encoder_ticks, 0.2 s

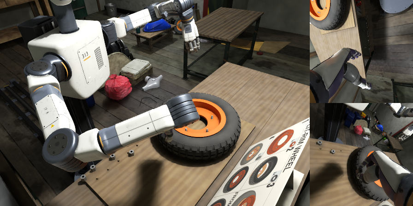R joints 75 41 -61 78 113 -104 -82, 533 -214 146, 0 0 -100, -55 83 0, 5, tips 15 32 124, 16 58 125, 7 45 62, -10 43 56, -22 42 51. L joints 92 69 -70 111 83 -108 -41, 461 408 226, 4 73 -69, -27 67 69, 96, tips 15 12 123, 21 -105 124, 4 -106 125, -13 -107 121, -28 -104 103. Torso joints 655. Base. Camera 710 -699 700, -32 72 -62, 93 35 -7
2902,2518,1359,2932,3333,860,1116,5,15,32,124,16,58,125,7,45,62,-10,43,56,-22,42,51,3090,2829,1248,3316,2989,819,1585,96,15,12,123,21,-105,124,4,-106,125,-13,-107,121,-28,-104,103,655,0,0,2048

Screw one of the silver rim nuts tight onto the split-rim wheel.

2902,2520,1360,2934,3333,861,1116,0,17,45,120,19,45,121,7,45,62,-10,43,56,-21,41,51,3091,2828,1248,3316,2989,817,1587,96,15,12,123,21,-106,124,4,-106,125,-12,-107,121,-28,-104,102,655,0,0,2113
